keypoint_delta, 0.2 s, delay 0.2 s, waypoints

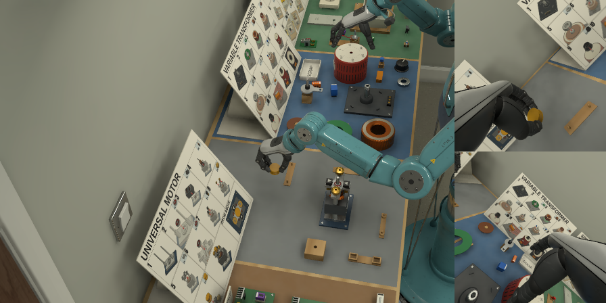R 271 1231 1596, 0 100 0, -97 0 26, 96, tips 15 -12 123, 21 106 124, 4 106 125. L 5 1331 1197, -1 100 0, 94 1 -34, 19, tips 16 -29 124, 24 -63 125, 6 -63 125. Base. Camera 2280, -7 72 69, 100 10 0

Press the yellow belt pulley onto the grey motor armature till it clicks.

R500499500500501500500501500 L610435438486500502517501500t502476492i498510497m500511496 B500500500
